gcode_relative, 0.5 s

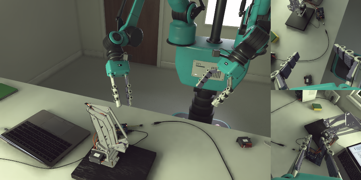R 665 -264 166, 60 44 -67, 68 -72 14, 30. L 544 17 182, 31 -48 -82, -84 -54 0, 116. Camera 1301 32 635, -80 -31 -52, -36 93 0

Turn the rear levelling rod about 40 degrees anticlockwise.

T1 G91 G1 X28.1 Y-17.3 Z15.1 A10.9 B-1.8 C-17.0 S29.8
